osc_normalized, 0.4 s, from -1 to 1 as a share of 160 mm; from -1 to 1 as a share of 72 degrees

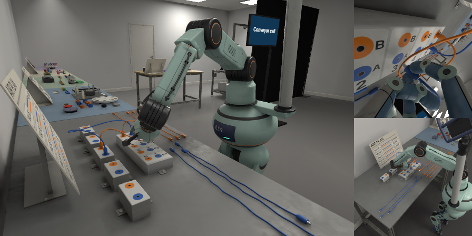R 508 0 78, -21 -79 -57, -13 -56 82, 18, tips 0 29 102, 11 -3 142, -11 -3 141. Base. Camera 826 714 390, -53 -79 -30, -83 55 1

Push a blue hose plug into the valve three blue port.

[-0.004, -0.004, -0.034, -0.021, 0.010, 0.006, 0.76, 0.000, 0.000, 0.000, 0.000, 0.000, 0.000, 0.000, 0.000, 0.000, 0.000, 0.000, 0.000]
